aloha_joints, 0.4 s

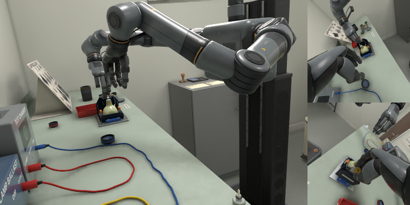R joints 75 75 -66 92 127 -71 -58, 584 -223 119, 0 0 -100, 5 100 0, 16, tips 17 30 123, 25 63 125, 6 62 124, -13 42 57. L joints 63 40 -30 97 88 -89 -20, 582 36 188, 0 1 -100, -17 99 0, 30, tips 17 -24 123, 26 -70 125, 6 -71 125, -13 -40 67. Torso joints 580. Base. Camera 794 788 322, -38 -89 -26, -90 42 -10
[1.098, 0.690, -0.525, 1.692, 1.539, -1.549, -0.343, 0.32, 0.017, -0.024, 0.123, 0.026, -0.070, 0.125, 0.006, -0.071, 0.125, -0.013, -0.040, 0.067, 1.316, 1.310, -1.145, 1.609, 2.224, -1.243, -1.006, 0.17, 0.017, 0.030, 0.123, 0.025, 0.063, 0.125, 0.006, 0.062, 0.124, -0.013, 0.042, 0.057, 0.580, 0.000, 0.000, 0.000]

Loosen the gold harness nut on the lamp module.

[1.097, 0.691, -0.525, 1.697, 1.539, -1.550, -0.340, 0.32, 0.017, -0.023, 0.123, 0.025, -0.071, 0.125, 0.006, -0.071, 0.125, -0.013, -0.040, 0.067, 1.387, 1.065, -1.144, 1.284, 2.274, -1.698, -1.568, 0.03, 0.018, 0.030, 0.123, 0.025, 0.063, 0.126, 0.006, 0.061, 0.124, -0.013, 0.041, 0.057, 0.580, 0.000, 0.000, 0.000]
